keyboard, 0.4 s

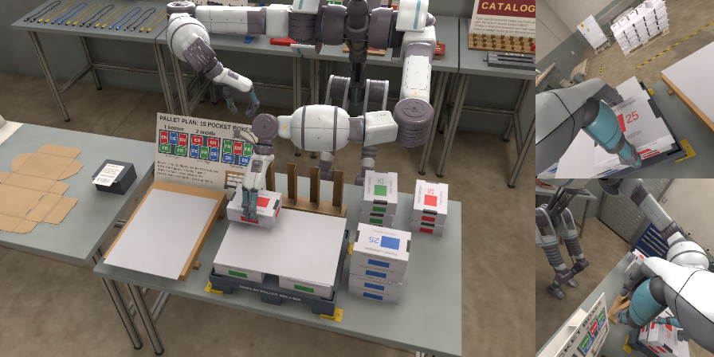R -138 949 1412, 0 100 0, 99 0 -14, 31, tips 21 32 153, 30 83 155, 6 84 154. L -96 1104 1105, -1 100 1, 22 0 98, 107, tips 21 7 153, 30 -119 155, 6 -122 155. Base. Camera 2035, -3 67 74, 100 5 0

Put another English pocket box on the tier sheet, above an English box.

R> x1 L> d3 f4 s1 q1 l1 x15
